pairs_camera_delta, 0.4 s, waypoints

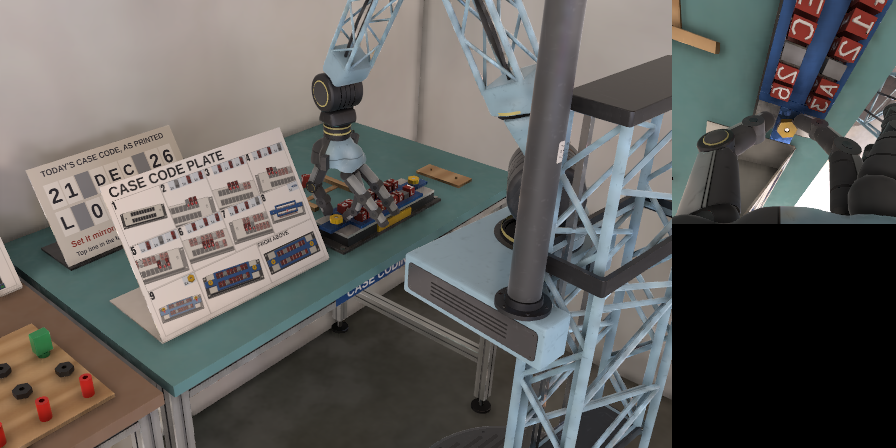R 4 -34 1655, 0 88 48, 89 22 -41, 26, tips 0 -25 176, 30 125 157, 0 24 178, -30 125 157. Base. Camera 830, 0 -88 -48

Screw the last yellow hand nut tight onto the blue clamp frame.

position x=-13 y=+17 z=-29 rotation rx=+0.1 ry=+0.0 rz=+0.0 grip=+10 thumb thumb_x=+0 thumb_y=-6 thumb_z=+1 index index_x=+0 index_y=+0 index_z=+0 middle middle_x=+0 middle_y=+5 middle_z=+0 ring ring_x=+0 ring_y=+0 ring_z=+0 | base forward=+0 left=+0 turn_left=+0.0
